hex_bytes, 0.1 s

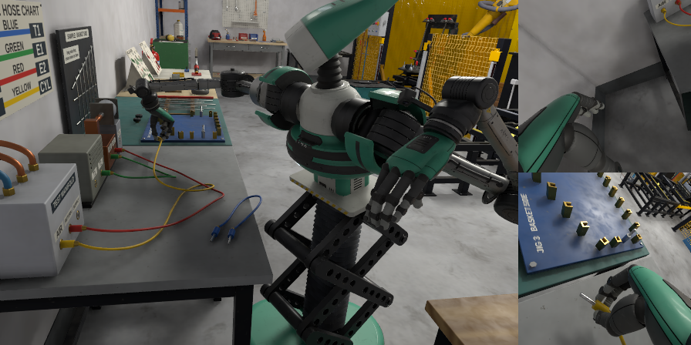R -375 465 1470, -13 99 -7, 67 14 73, 10, tips 16 33 124, 24 58 125, 5 57 125, -10 42 56, -22 42 50. L 247 288 577, 0 100 0, 85 0 53, 96, tips 15 12 123, 21 -106 124, 4 -106 125, -13 -107 122, -28 -104 102. Base. Camera 520, 2 38 93, 100 -5 0

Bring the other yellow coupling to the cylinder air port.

8457EF7F28387ED74DFEC800800800800800800800800800800800800800800800800800800800800800000800800800800800800800800800800800800800800800800800800
